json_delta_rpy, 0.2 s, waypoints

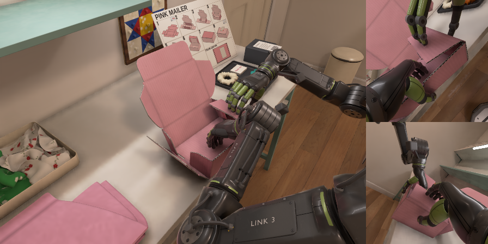R 427 -104 84, 4 58 -81, 4 81 58, 64, tips 15 8 124, 21 87 125, 4 88 124, -12 86 122, -28 88 109. L 400 8 17, -1 0 -100, -97 26 1, 60, tips 15 -11 124, 20 -85 125, 4 -87 125, -12 -81 121, -28 -82 109. Base. Camera 135 528 596, 50 -58 -64, -76 -65 0

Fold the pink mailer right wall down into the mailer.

{"right": {"position": {"x": -0.2, "y": 2.4, "z": -7.1}, "rotation": {"roll": -1.3, "pitch": 0.6, "yaw": 0.2}, "thumb": {"thumb_x": 0.1, "thumb_y": -0.3, "thumb_z": 0.0}, "index": {"index_x": 0.0, "index_y": 0.5, "index_z": 0.1}, "middle": {"middle_x": 0.0, "middle_y": -2.0, "middle_z": 1.3}, "ring": {"ring_x": 0.0, "ring_y": 0.2, "ring_z": 0.0}, "little": {"little_x": 0.0, "little_y": 0.3, "little_z": -0.1}}, "left": {"position": {"x": -3.0, "y": 1.3, "z": -6.9}, "rotation": {"roll": 0.5, "pitch": 1.7, "yaw": -0.3}, "thumb": {"thumb_x": 0.0, "thumb_y": 0.2, "thumb_z": 0.0}, "index": {"index_x": 0.3, "index_y": 1.2, "index_z": 0.1}, "middle": {"middle_x": 0.4, "middle_y": 0.1, "middle_z": 0.9}, "ring": {"ring_x": 0.0, "ring_y": 0.2, "ring_z": 0.0}, "little": {"little_x": 0.0, "little_y": -1.0, "little_z": 0.0}}, "base": {"forward": 0.1, "left": 0.1, "turn_left": 0.0}}
